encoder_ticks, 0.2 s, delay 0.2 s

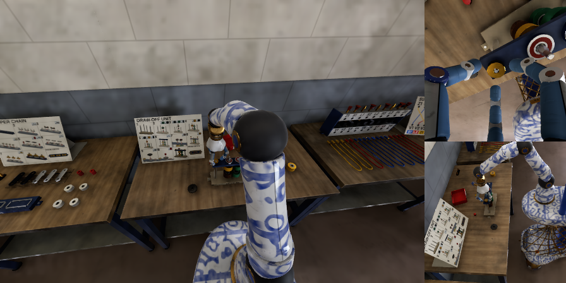R joints -17 22 -8 101 4 57 155, 501 89 1053, 0 0 -100, -84 -55 0, 46, tips 0 -31 146, 27 16 147, -27 16 147. Torso joints 591. Base. Camera 23 145 1621, 73 -6 -68, -8 -100 0
1849,2299,1960,3198,2090,2699,3812,46,0,-31,146,27,16,147,-27,16,147,591,0,0,2048

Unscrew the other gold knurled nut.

1848,2307,1958,3207,2093,2682,3817,44,0,-30,146,26,15,147,-26,15,147,591,0,0,2048
